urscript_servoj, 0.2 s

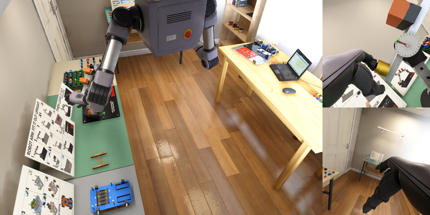R joints -8 14 136 10 -64 29, 473 -277 1247, 43 27 -86, 90 -22 38, 96, tips 15 -12 123, 26 105 124, 5 106 125, -16 106 122, -40 102 103. L joints -50 35 91 -78 -50 140, 216 544 1022, 39 43 -82, -56 -60 -58, 53, tips 15 -13 124, 24 -81 126, 5 -81 125, -11 -40 66, -27 -38 59. Torso joints 795. Base. Camera -934 504 1947, 65 -32 -69, -44 -90 0
servoj([-0.1385, 0.2493, 2.3730, 0.1777, -1.1190, 0.5069]) # right
rq_move(0) # right
set_thumb([0.015, -0.012, 0.123]) # right
set_index([0.026, 0.105, 0.124]) # right
set_middle([0.005, 0.106, 0.125]) # right
set_ring([-0.016, 0.106, 0.122]) # right
set_little([-0.040, 0.102, 0.103]) # right
servoj([-0.8725, 0.6066, 1.5908, -1.3567, -0.8690, 2.4463]) # left
rq_move(115) # left
set_thumb([0.015, -0.013, 0.124]) # left
set_index([0.024, -0.081, 0.126]) # left
set_middle([0.005, -0.081, 0.125]) # left
set_ring([-0.011, -0.040, 0.066]) # left
set_little([-0.027, -0.038, 0.059]) # left
set_torso([0.795])
set_base([0.000, 0.000, 0.0000])

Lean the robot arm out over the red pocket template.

servoj([-0.8605, 0.5894, 1.6436, -1.3056, -0.8755, 2.3597]) # left
set_middle([0.005, -0.081, 0.126]) # left
set_ring([-0.012, -0.041, 0.065]) # left
set_base([0.000, 0.000, -0.0001])
